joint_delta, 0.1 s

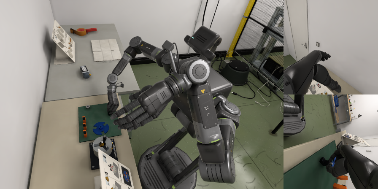R joints 64 81 -96 106 133 -32 -127, 385 -317 842, 53 11 -84, -20 98 0, 3, tips 15 34 124, 16 60 125, 7 43 71, -10 40 63, -21 39 57. L joints 103 36 -40 104 50 -107 97, 497 187 1420, 60 -48 -64, -73 -66 -20, 96, tips 15 12 123, 21 -106 124, 4 -106 125, -13 -107 122, -28 -104 102. Torso joints 324. Base. Camera 653 534 1818, -38 -63 -67, -89 46 7

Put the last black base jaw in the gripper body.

R500500500500500500500497t501509498i501491498m500500497r500500497l501501498 B500500500
